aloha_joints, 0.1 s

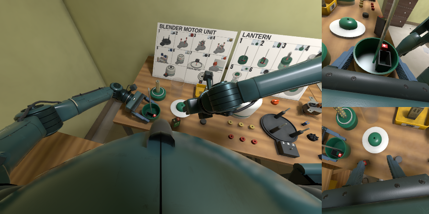R joints 102 42 -122 137 -132 68 -85, 379 -128 146, 46 9 -88, 21 -98 0, 55. L joints 51 27 -78 58 135 -75 71, 434 47 27, -38 -84 -38, -91 41 0, 91. Torso joints 414. Base. Head 0 55. Camera 101 0 551, 57 0 -82, 0 -100 0
[0.889, 0.473, -1.353, 1.005, 2.362, -1.303, 1.235, 0.83, 1.775, 0.733, -2.121, 2.397, -2.308, 1.179, -1.482, 0.50, 0.414, 0.000, 0.000, 0.000, -0.001, 0.959]

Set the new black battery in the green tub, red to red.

[0.889, 0.472, -1.353, 1.005, 2.363, -1.303, 1.235, 0.74, 1.749, 0.686, -2.117, 2.431, -2.346, 1.193, -1.468, 0.50, 0.414, 0.000, 0.000, 0.000, -0.001, 0.959]
